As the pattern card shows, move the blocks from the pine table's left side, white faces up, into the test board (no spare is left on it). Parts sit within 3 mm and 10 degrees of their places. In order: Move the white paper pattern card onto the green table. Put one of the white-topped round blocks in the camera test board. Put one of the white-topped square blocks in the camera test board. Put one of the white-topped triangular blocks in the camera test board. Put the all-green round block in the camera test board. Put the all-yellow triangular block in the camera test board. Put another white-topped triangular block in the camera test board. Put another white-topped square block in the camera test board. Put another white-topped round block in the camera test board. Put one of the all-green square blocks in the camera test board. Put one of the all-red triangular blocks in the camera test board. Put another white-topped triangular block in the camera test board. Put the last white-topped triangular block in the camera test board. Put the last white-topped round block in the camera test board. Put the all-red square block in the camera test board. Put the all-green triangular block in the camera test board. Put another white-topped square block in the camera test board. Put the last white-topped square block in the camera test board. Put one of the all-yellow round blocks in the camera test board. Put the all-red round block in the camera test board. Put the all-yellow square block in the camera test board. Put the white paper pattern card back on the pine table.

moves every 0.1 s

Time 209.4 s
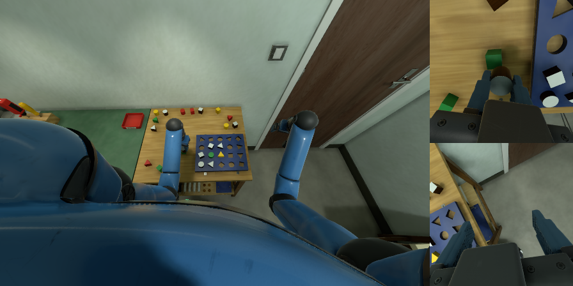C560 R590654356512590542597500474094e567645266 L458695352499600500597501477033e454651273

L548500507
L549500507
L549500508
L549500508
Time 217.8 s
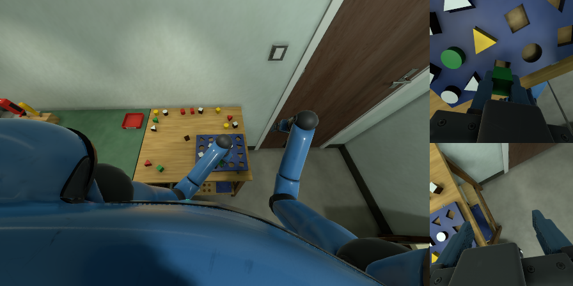C560 R590654355512590542597500474094e566645266 L512698331500600500579500438028e462651270

hold
L501508500
L501516501
L500516500
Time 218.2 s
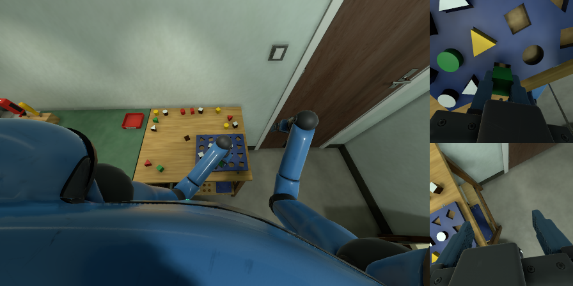C560 R590654356512590542597500474094e567645266 L513701331500600500579500438028e462651270

L500512500
L500511500
L500510500
L500505499
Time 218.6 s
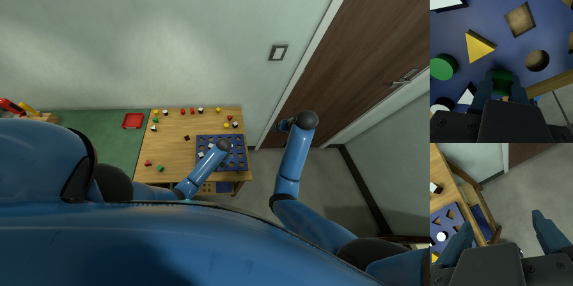C560 R590654356512590542597500474094e567645266 L513706331500600500579500438028e462651270

hold
L500500500
hold
L500500500500501500510
L500500500500501500507
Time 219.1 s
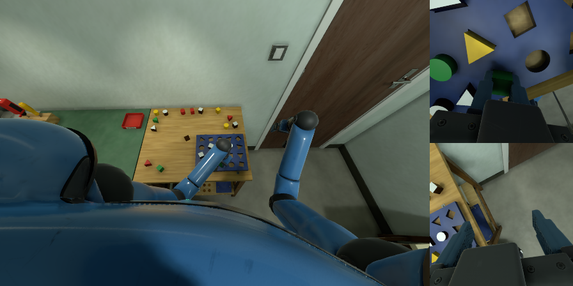C560 R590654356512590542597500474094e567645266 L513707331500600500578500438028e462651270

hold
hold
L500497500
L500482500
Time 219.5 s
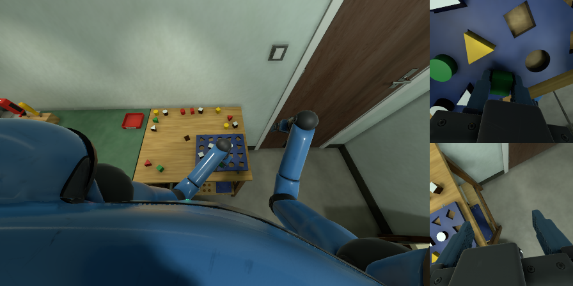C560 R590654356512590542597500474094e567645266 L513706331500600500578500438035e462651270

L496469500500499500500
L478476500500497500500
L457489500500496500513
L447497500500495500500
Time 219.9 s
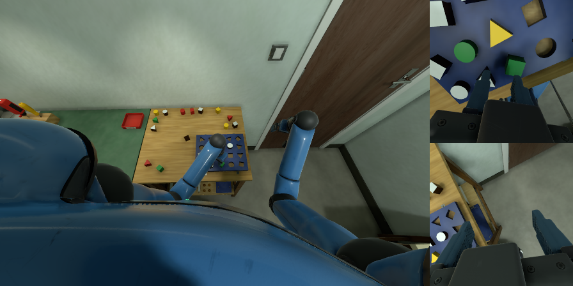C560 R590654356511590542597500474094e566645266 L503697331500600500580500441035e458652266

L445500500500495501500
L445500500500495501500
L446500501500495501500
L446501501500495501500
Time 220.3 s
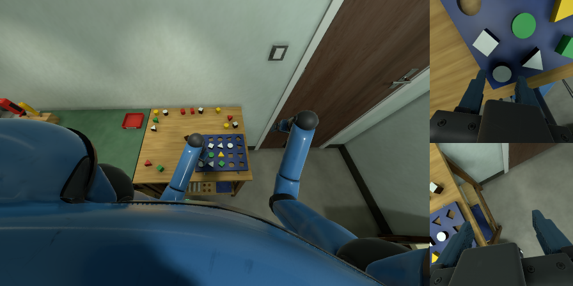C560 R590654356512590542597500474094e567645266 L479697332500600500585500447048e453652258

L445500500500495501500
L445500500500495501500
L445501501500495501500
L445500501500494501500
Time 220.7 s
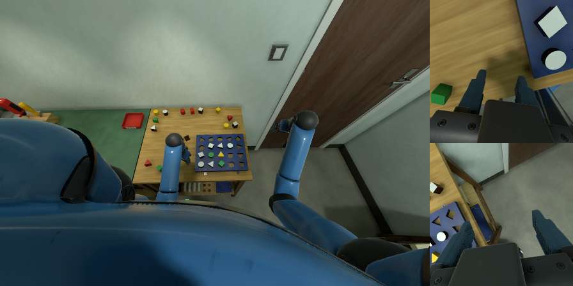C560 R590654356512590542597500474094e567645266 L458697332501600500588500453048e453652253

L446500501500494501500
L445500501500495501500
L445500501500495501500
L445500501500495501500
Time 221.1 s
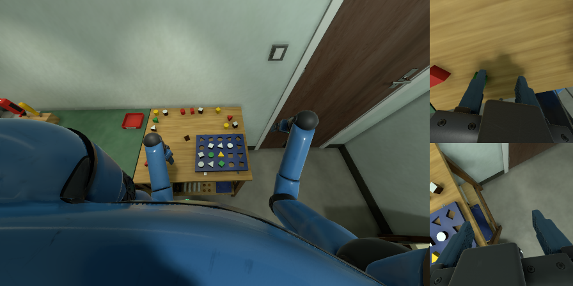C560 R590654356512590542597500474094e567645266 L431697333501600500592499461048e454652257

L445500501500495501500
L445500500500495501500
L447501500500495501500
L459508501500496501500
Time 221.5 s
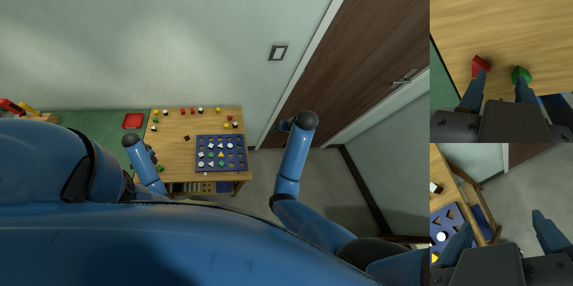C560 R590654356512590542597500474094e567645266 L410697333501600501595499468048e449652266

L474514501500497501500
L487510500
hold
hold
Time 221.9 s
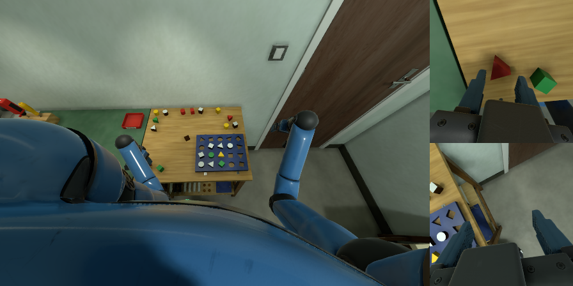C560 R590654356512590542597500474094e567645266 L400701333500600501596500471048e447652269

hold
L500512501
L500524503500501500500
L501521502
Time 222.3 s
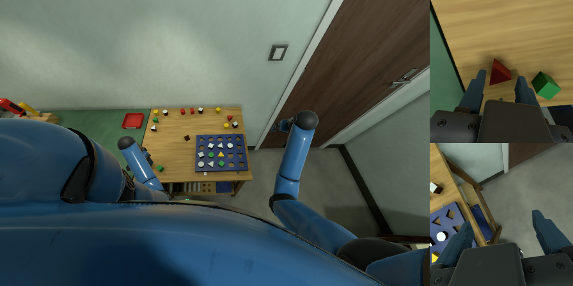C560 R590654356512590542597500474094e567645266 L400706334500600500596500470048e447652269

L500512501
L500505500
hold
hold
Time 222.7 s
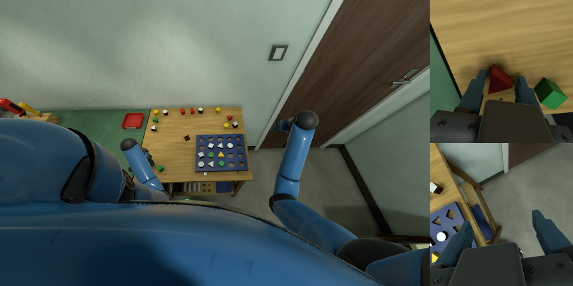C560 R590654356512590542597500474094e567645266 L400709334500600501595500470048e447652269

L500500500500500500460
L500500500500500500460
L500500500500500500460
hold
L500499500500500500460
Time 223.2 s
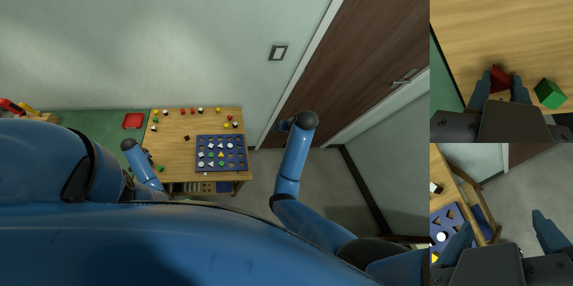C560 R590654356512590542597500474094e567645266 L400710334500600500595500470033e447652269

L500499500500500500490
L502491500500500500490
L507476501500499500490
L518468503500498500500
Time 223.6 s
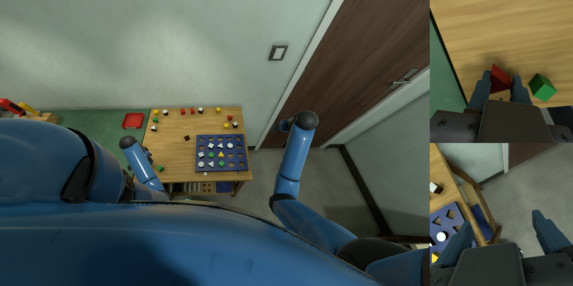C560 R590654356512590542597500474094e567645266 L403703334500600501596501471033e448652268

L532470506499496500500
L543479509499495500500
L549489510500494499500
L551496510500494499500
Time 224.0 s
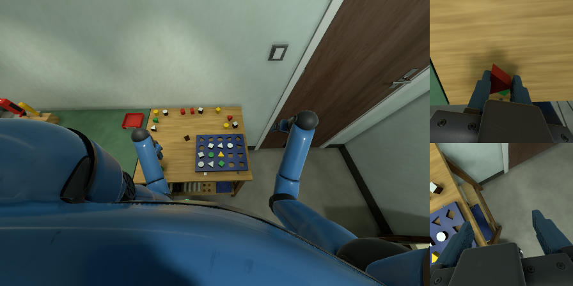C560 R590654356512590542597500474094e566645266 L422695338499600500598501479033e451652266

L552500510500494499500
L552501510500494499500
L552501510500494499500
L552500511500494499500
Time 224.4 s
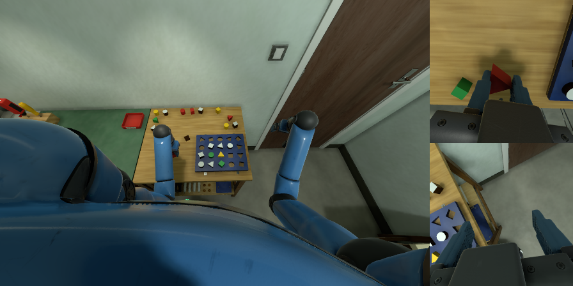C560 R590654356512590542597500474094e567645266 L445695343499600500599501488033e453652265

L551500511500494499500
L551500511500494499500
L552500510500494499500
L552500510500494499500
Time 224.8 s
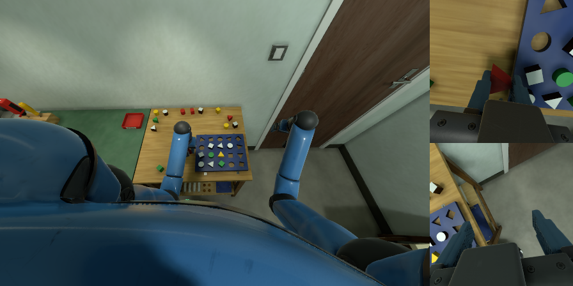C560 R590654356512590542597500474094e567645266 L468695347499600500600501497033e455652269

L552501511500494499500
L552500511500493499500
L552500511500493499500
L552500511500494499500
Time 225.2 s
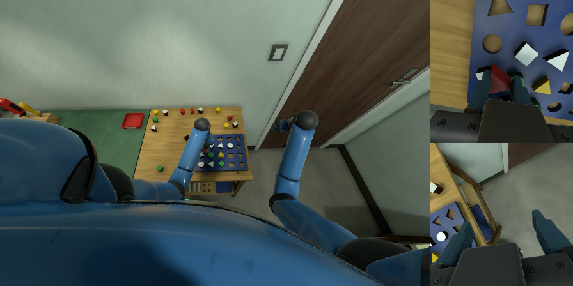C560 R590654356512590542597500474094e567645266 L491695352500600500600500507033e460650278

L552500511500494500500
L552500511501494500500
L552500511501494499500
L551500510500494499500
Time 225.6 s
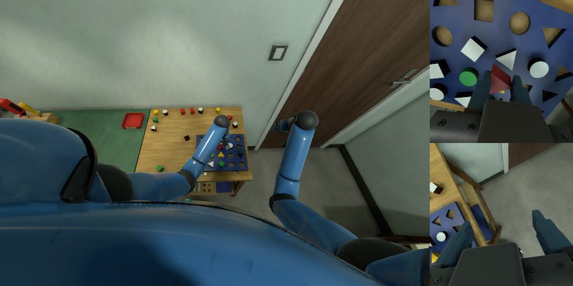C560 R590654356512590542597500474094e567645266 L514695357499600500599500516033e470646288

L552499510500494499500
L552499511500494499500
L551501511500494499500
L545504509500495500500
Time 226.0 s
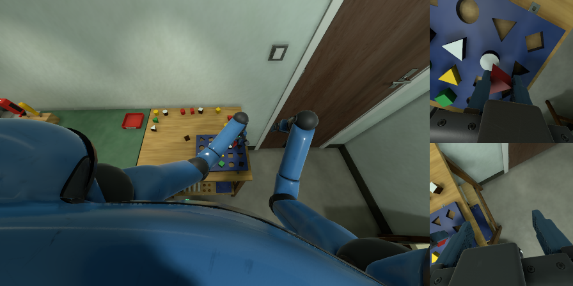C560 R590654356512590542597500474094e567645266 L534695361500600500597500524033e484638299

L535508507500496500500
L522508504501497499500
L509504502
hold
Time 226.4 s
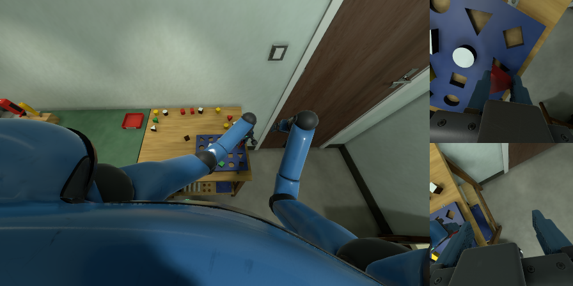C560 R590654355512590542597500474094e566645266 L544698363500600500596500529033e491632303

hold
hold
hold
L500508500
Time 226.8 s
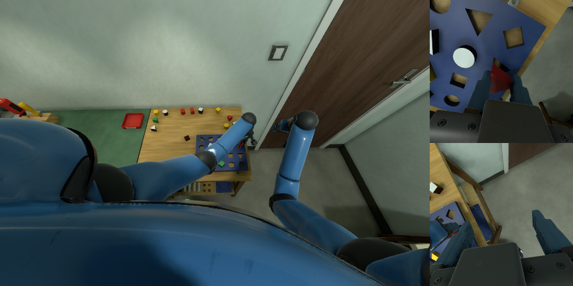C560 R590654356512590542597500474094e567645266 L544698363500600501596500528033e492632303

L500516500
L500516500
L500512500
L499511500
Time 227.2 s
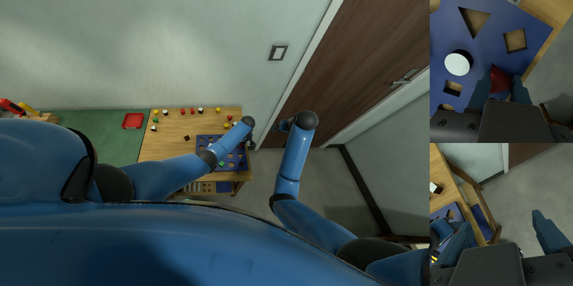C560 R590654355512590542597500474094e567645266 L544705363500600500596500528033e492631304

L499510499
L500505500
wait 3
L500500499500500500510
L500500499500500500507
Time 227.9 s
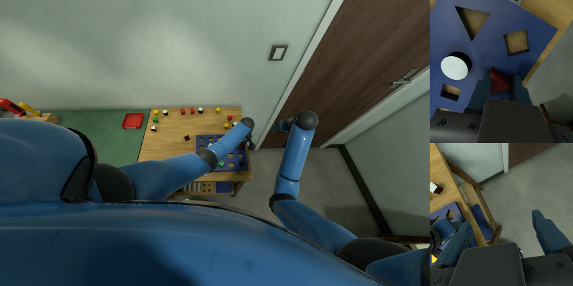C560 R590654356512590542597500474094e567645266 L544707363500600500596500528033e493630304

hold
hold
hold
hold
